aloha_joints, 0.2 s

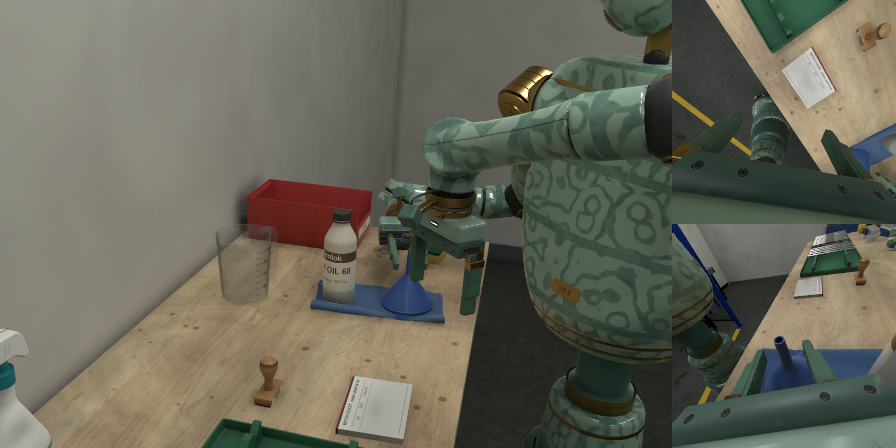R joints -31 18 44 106 143 -122 -50, 204 -359 999, 38 83 -41, 91 -41 0, 50. L joints 110 8 -112 95 -97 83 -124, 412 -3 1141, 0 0 -100, 0 -100 0, 110. Torso joints 474. Camera 989 680 1570, -47 -81 -35, -87 49 3
[1.920, 0.147, -1.961, 1.651, -1.689, 1.446, -2.166, 1.00, -0.540, 0.321, 0.772, 1.853, 2.491, -2.129, -0.881, 0.46, 0.474]

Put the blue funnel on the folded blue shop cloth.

[1.920, 0.146, -1.961, 1.651, -1.689, 1.446, -2.165, 1.00, -0.586, 0.374, 0.812, 1.869, 2.537, -2.126, -0.865, 0.46, 0.474]
